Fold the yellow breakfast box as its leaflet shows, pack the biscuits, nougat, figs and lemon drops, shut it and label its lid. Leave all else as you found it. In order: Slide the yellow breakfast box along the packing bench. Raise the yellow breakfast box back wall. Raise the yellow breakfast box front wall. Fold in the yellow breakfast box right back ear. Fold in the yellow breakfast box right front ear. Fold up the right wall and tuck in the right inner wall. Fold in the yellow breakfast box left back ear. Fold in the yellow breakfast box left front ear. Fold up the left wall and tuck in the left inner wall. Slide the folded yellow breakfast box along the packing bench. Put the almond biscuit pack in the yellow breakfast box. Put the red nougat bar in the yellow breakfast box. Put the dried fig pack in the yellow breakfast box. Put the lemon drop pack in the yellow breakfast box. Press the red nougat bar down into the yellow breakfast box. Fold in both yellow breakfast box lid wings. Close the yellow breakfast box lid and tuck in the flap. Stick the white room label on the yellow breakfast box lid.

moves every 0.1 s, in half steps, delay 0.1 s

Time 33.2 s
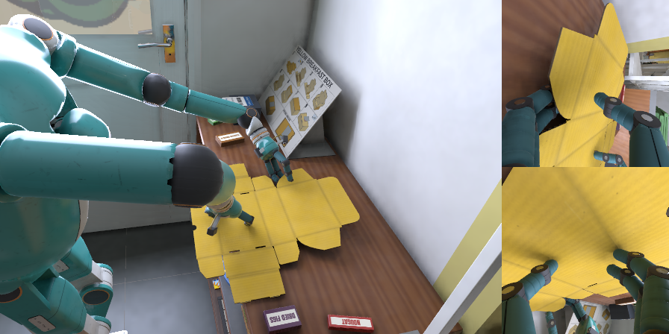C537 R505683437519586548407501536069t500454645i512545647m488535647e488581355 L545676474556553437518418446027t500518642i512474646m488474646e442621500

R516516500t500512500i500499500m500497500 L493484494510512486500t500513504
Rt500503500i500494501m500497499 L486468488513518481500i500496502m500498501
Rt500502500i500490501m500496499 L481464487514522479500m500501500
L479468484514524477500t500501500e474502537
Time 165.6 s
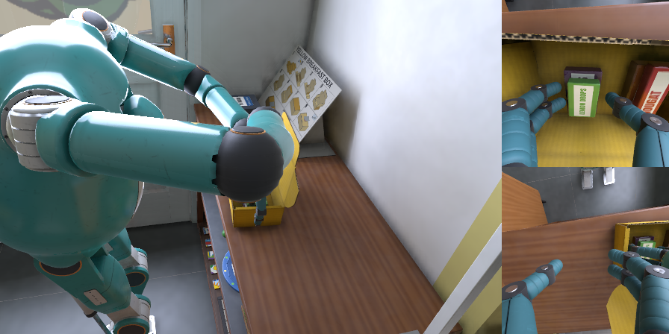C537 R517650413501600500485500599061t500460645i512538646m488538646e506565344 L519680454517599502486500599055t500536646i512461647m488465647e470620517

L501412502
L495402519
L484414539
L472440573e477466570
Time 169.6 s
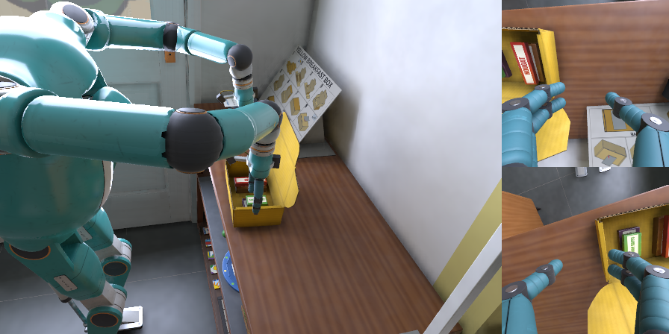C537 R518654427500600497501503600061t500460645i512538646m488538646e486572365 L512652508516599504486498599054t500536646i512465647m488465647e445601555

hold
hold
R493500503496512499500 L495500495504488501500
R487498508492524499500 L490498488508476501500
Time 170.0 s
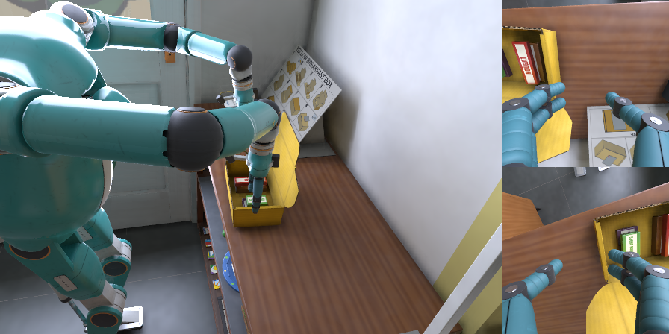C537 R518654428501600497503503600061t500460645i512538646m488538646e486572366 L511652508516599506484497599054t500536646i512465647m488465647e446601554

R484496510492530499500 L488498486508470501500
R487496506492532499500 L490500488510468502500
R487498508490532498500 L492502487510468502500
R484500510490532498500 L492500485510468502500
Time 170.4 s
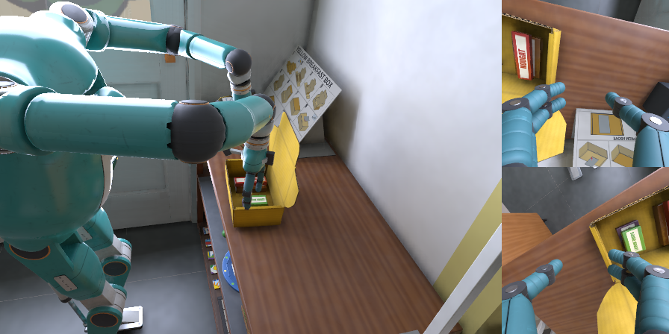C537 R514654429500600490526509596061t500460645i512538646m488538646e487571369 L509652505512598516461490592054t500536646i512465647m488465647e449601550

R484500514490530498500 L493498483510468502500e524490476
R483500519492528499500e503492533 L492498476508472501500e524478478
R482500525496518499500 L489498470504484501500e519474481
R477496531500502500500 L485498465500498500500e514476488
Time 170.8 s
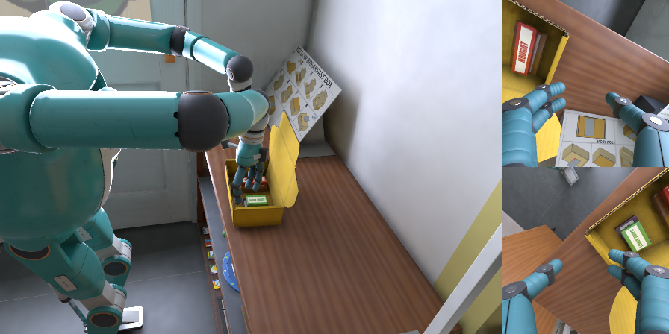C537 R511654433498599484546515587061t500460645i512538646m488538646e488570376 L507652501508597524443484580054t500536646i512465647m488465647e454600545

R475496528504486501500 L485498465496514499500e507486497
R475498526508474501500 L485496469492526501500
R480494521510468502500 L488494476490532498500
R483496518510468502500 L491498478490532498500
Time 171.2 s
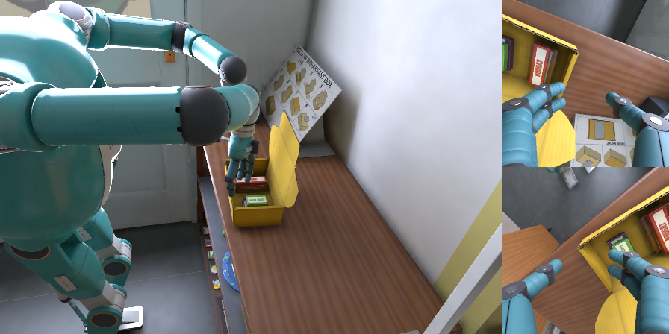C537 R506653439500599488535512593061t500460645i512538646m488538646e488569379 L504651494511598519453488588054t500536646i512465647m488465647e455596544

R483498519510468502500 L494500477490532498500
R487498520508470501500 L496498477492530499500
R492498513504482501500 L498498486494518499500
R497500506502494500500
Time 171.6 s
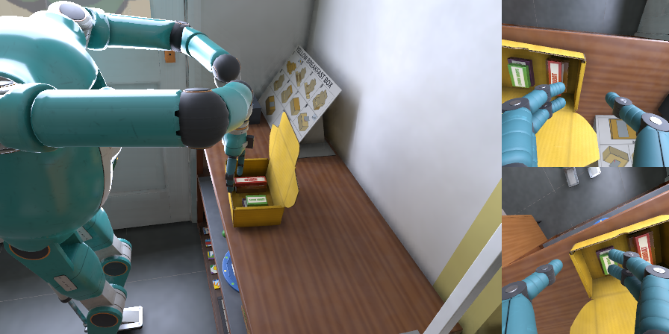C537 R502652443501600494513506599061t500460645i512538646m488538646e488570377 L503651489515598510474494596054t500536646i512465647m488465647e454597546

hold
hold
hold
R495498471502496500500 L486500526500504500500
R489496444502492500500 L470500550498508500500
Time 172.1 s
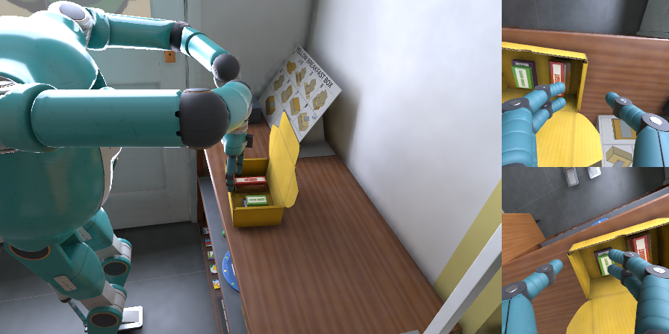C537 R502652444501600494512505599061t500460645i512538646m488538646e488570377 L503651489515598509475495597054t500536646i512465647m488465647e454597546

R477494429502490500500e487482427 L454496557496510499500
R463492427502488502500e482480424 L440494555496512499500
R445488426504488503500e475480419 L421490552498512502500
R438488433504488501500e474482425 L414490543498512502500
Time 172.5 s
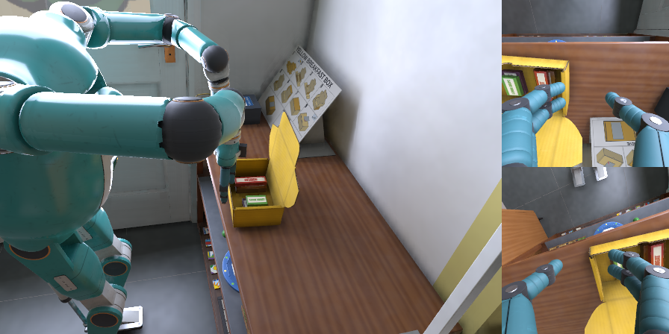C537 R497651429501600497504503600061t500460645i512538646m488538646e485567362 L493650500517598506482497598054t500536646i512465647m488465647e442595559

R458492459502492500500 L445492526498508500500
L481500507
hold
L504500501500500502500
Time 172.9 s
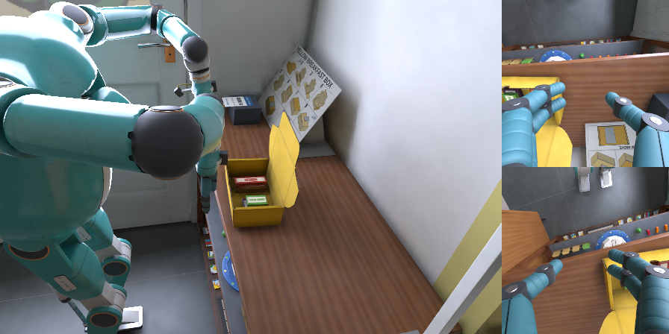C537 R488649420501600499498501600061t500460645i512538646m488538646e481564351 L481648506517598504488499599054t500536646i512465647m488465647e432592568

R500500500
hold
R506496501502500500500t500504500i500496500m500496500 L503500496498498498500t500504500i500496500m500496500
R538474506516504499500t500512500i500488500m500488500 L519500483484482487500t500513500i500488500m500487500
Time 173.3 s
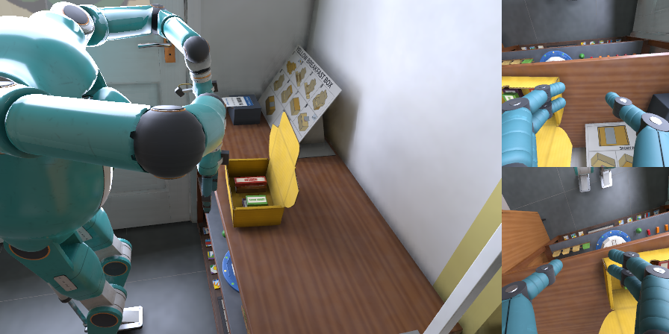C537 R488649420501600498498502600061t500460645i512538646m488538646e481564352 L481648506517599503488499599054t500536646i512465647m488465647e432592568

R569452513533508497500t500512500 L533498471469466477500t500520500i500480500m500480500
R578444519539510498500t500512500i500488500m500488500 L536498467464460472500t500523500i500475499m500474500
R578442521541510498500t500512500i500488500m500488500 L536498465464458472500t500527499i500473499m500473499
R580442521541510497500t500512500i500488500m500488500e483504469 L536500463462458472500t500519500m500481500
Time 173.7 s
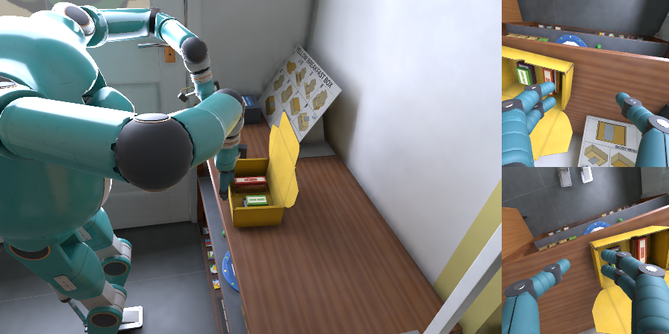C537 R500640423503598518503482598038t500472645i512527646m488527646e477564344 L488648501531594490469520593090t500554646i512447647m488447647e428596569

R584440522541510497500t500502500i500499500m500499500e487506478 L537502461462458470500t500509500m500489499
R582440521541510497500t500509497i500493498m500493498 L533502461464458470500t500504500i500496500
R580442519541510497500t500502500i500498500m500498500 L531500456462458470500t500503499m500499500
R578444519541510497500t500510497i500492498m500492498 L533500457462458470500t500502499
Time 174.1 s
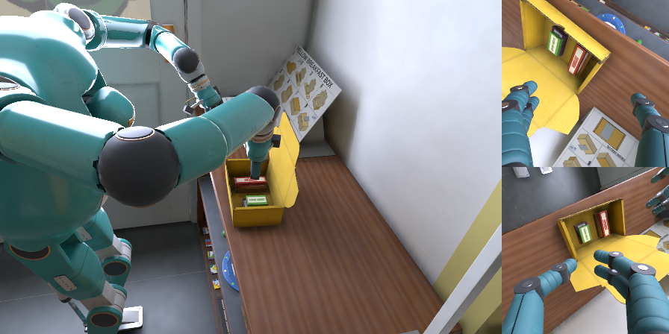C537 R519627429507588547509452587021t500481645i512519646m488519646e475566339 L496647492556581479450552569126t500572646i512428646m488427646e425607568

R575448524539508496500t500514494i500488496m500488496 L533502457464458470500t500501500
R571460540533508495500t500499501i500500501m500500501 L535504459464458470500
R565472559523506498500t500503500i500497500m500497500e529520547 L537506459464458470500
R552488577512504498500t500492505i500506503m500506503e537510571 L541510460464458470500
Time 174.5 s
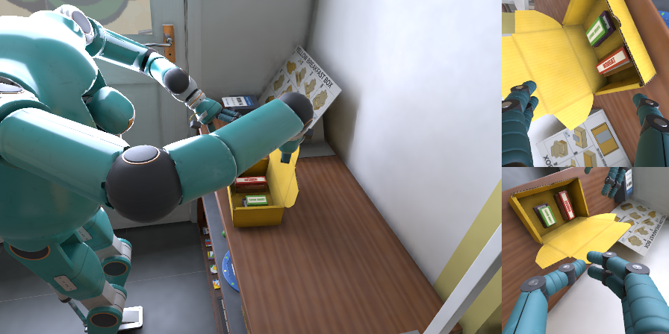C537 R536615435513571569513429570000t500493641i512509644m488510644e477573340 L504647482578560481448579533126t500575645i512427647m488427647e423628557

R542498590t500496502i500502501m500502501e537508585 L547518463466460472500
R535502595e534506593 L549532473479474482500
R530506588e528506592 L548544481491488491500
R518504554 L532530491
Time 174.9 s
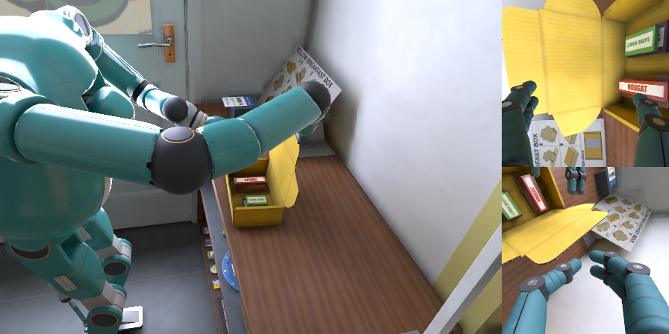C537 R546614454515567573513426565011t500486645i512513646m488514646e485575359 L514651475591541492459591500126t500574646i512427647m488427647e420646539

R505500519 L511510498
hold
hold
R497514520 L514512502
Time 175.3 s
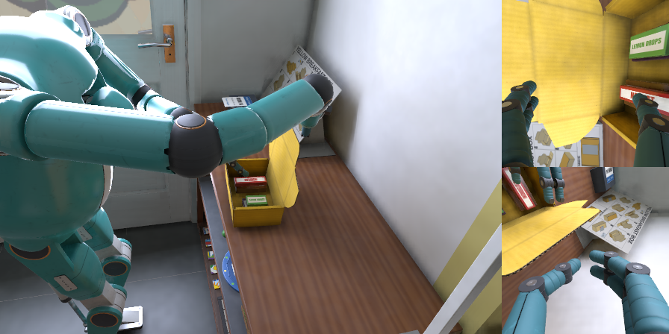C537 R548614461515567573513426566011t500485645i512513646m488514646e487575366 L518655474592539493461592498126t500574646i512427647m488427647e421647536

R493528541 L528522504
R490536551 L528524502498500500500
R488536549500500500500 L520522501
R488536547 L510524500
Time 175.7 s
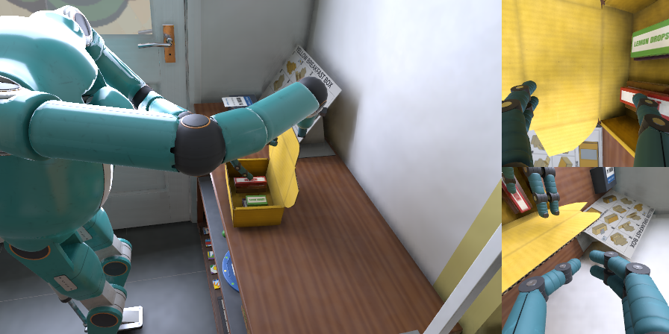C537 R547619469515567573513426566011t500485645i512513646m488514646e488578371 L523659474592539493460592498126t500574646i512427647m488427647e422647535

R487534542 L502524500
R474520524e502498502 L500522502
R463506502e500482474 Lt500507497
R455500491t500499500e498478463 Lt500511496
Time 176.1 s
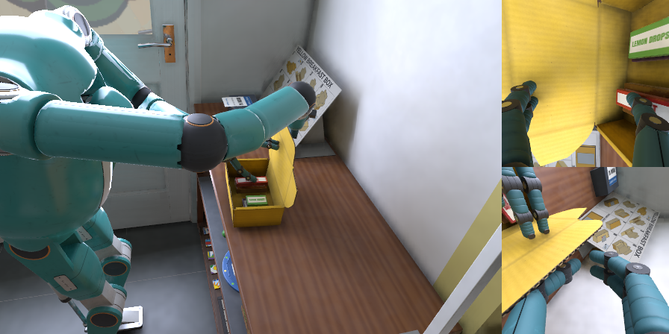C537 R543626477515567573513426566011t500485645i512513646m488514646e488581376 L523661474592539492461592498122t500566648i512427647m488426646e421648534

R453502492t500499501e496480465 L503512505500500502500t500514495m500503501
R453508492e495484469 Lt500516494
R455518493e496488475 Lt500518493m500503501
R460530496e497494481 Lt500519492m500503501
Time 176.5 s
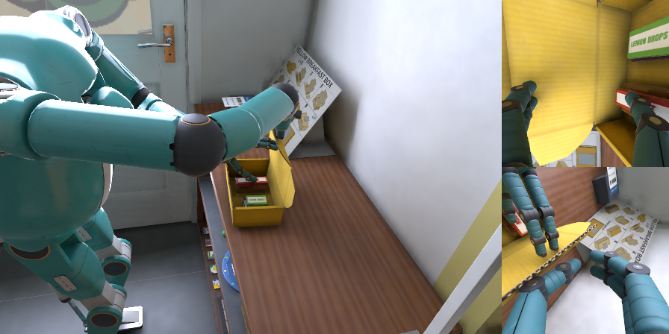C537 R534626475515567573512425565011t500485646i512513646m488514646e487577369 L523661474592537492462593498122t500565648i512427647m488426646e420648534

R470536497e498502488 Lt500520492
R482528499t500498500e499504494 L503514505t500520491
Re500502498 Lt500521491
R498508500500500502500t500494501 Lt500522490m500502501
